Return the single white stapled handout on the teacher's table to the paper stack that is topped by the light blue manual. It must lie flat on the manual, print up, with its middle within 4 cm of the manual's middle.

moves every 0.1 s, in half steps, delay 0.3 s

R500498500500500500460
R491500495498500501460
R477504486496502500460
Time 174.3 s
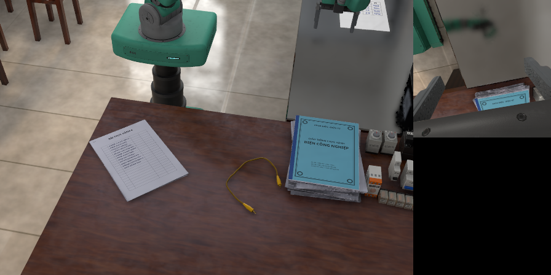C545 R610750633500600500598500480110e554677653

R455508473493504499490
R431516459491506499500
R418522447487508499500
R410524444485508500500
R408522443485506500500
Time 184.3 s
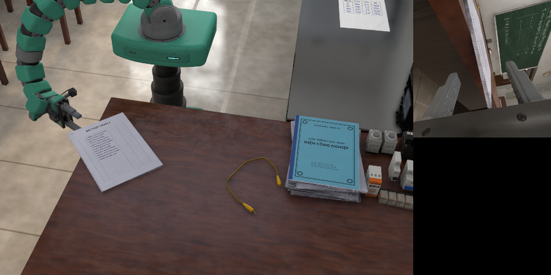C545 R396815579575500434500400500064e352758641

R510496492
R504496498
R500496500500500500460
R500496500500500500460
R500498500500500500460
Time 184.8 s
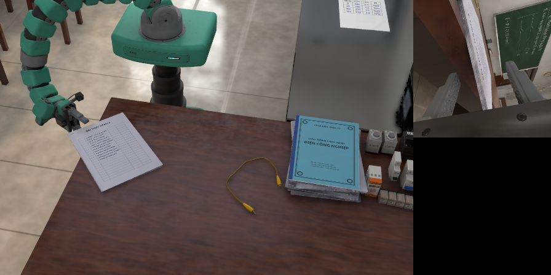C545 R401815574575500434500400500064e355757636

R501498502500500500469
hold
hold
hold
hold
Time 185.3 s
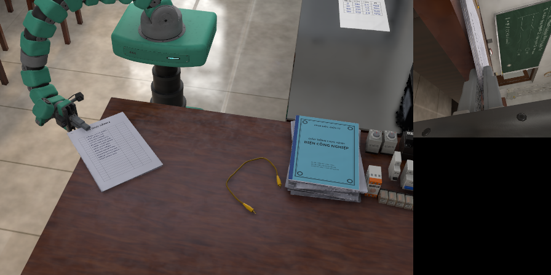C545 R401815574575501434500400500005e355757636

R500486500
R502476499
R506456500
R508438499
R514422492497500497500
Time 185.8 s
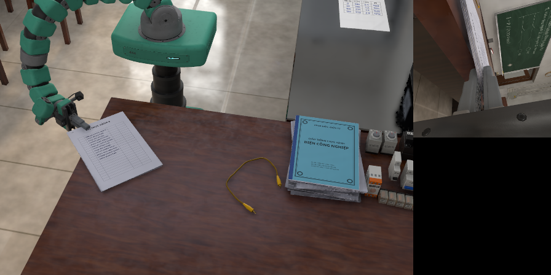C545 R401813574575502434501400499005e356755635

R522418480
R534424460497502497500
R542436444498504496500
R550448428497504499500
R555460417497504499500
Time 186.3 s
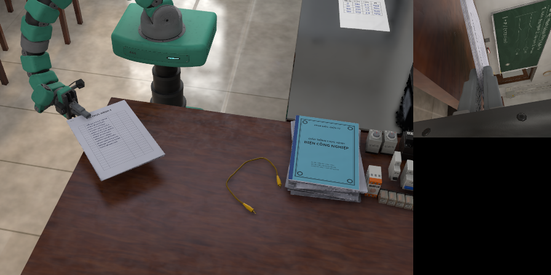C545 R406795569573501432501400499005e364737630

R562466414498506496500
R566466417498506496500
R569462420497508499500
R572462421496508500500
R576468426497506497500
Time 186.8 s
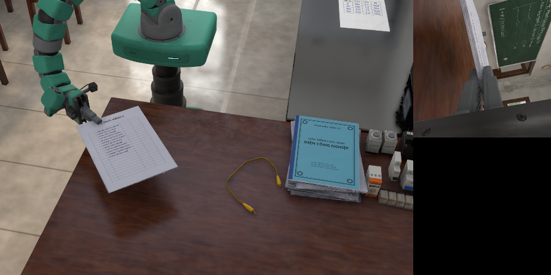C545 R422785547569502427500400498005e382727614

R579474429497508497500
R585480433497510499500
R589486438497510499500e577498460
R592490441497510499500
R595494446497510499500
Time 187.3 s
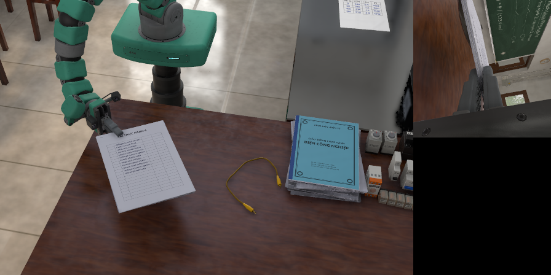C545 R442778526563501423501400499006e403721600

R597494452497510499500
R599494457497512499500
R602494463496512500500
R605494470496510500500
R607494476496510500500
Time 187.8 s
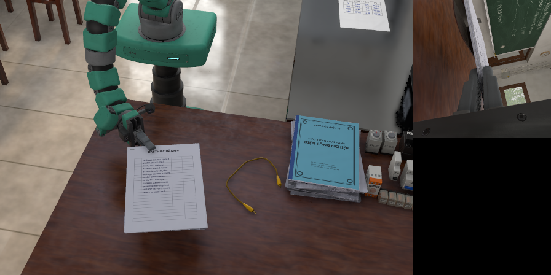C545 R468778512556502417500400498006e426721590

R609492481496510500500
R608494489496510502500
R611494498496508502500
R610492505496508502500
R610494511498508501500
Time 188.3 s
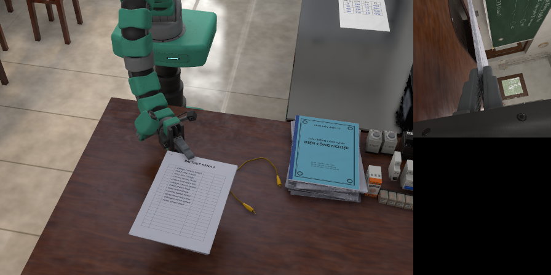C545 R497778505548501412500400499006e454722586

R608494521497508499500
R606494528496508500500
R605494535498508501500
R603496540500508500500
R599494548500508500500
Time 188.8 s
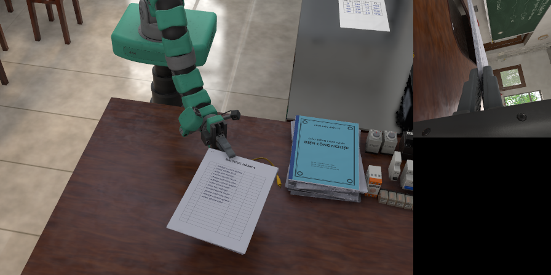C545 R526778508539501408500400499006e483723589

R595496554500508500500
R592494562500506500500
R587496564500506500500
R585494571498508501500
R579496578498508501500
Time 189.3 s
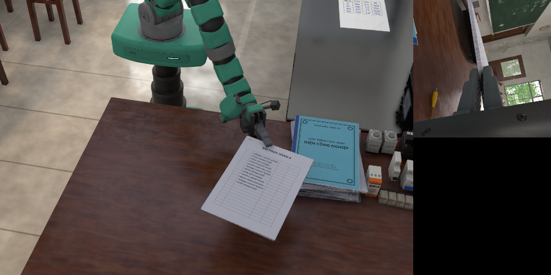C545 R552778521530504405499400495006e510722601

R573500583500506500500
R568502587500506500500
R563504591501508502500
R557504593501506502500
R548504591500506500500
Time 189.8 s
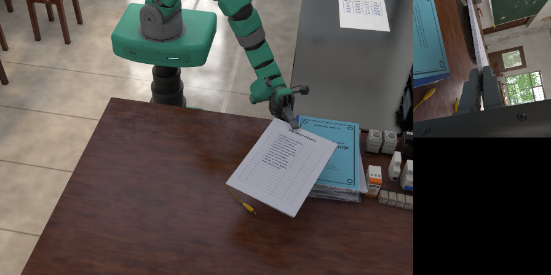C545 R573779542521506403498400493006e532722618

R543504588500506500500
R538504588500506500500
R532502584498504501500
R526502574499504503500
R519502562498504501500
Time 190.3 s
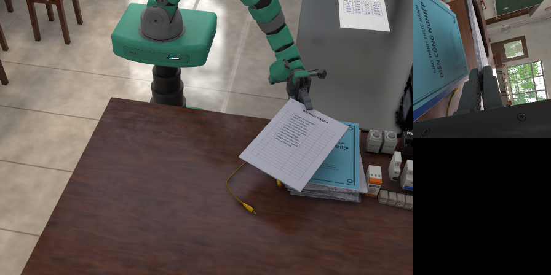C545 R586781567513510401497401490006e548723639

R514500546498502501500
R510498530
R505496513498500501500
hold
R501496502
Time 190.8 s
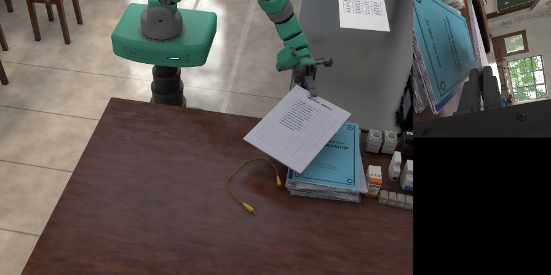C545 R591783581510511401498401489006e554724652

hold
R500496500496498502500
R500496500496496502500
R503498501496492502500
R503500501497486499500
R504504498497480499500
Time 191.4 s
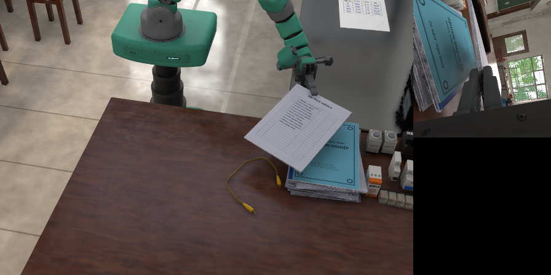C545 R592783582511510401498401490006e554724652

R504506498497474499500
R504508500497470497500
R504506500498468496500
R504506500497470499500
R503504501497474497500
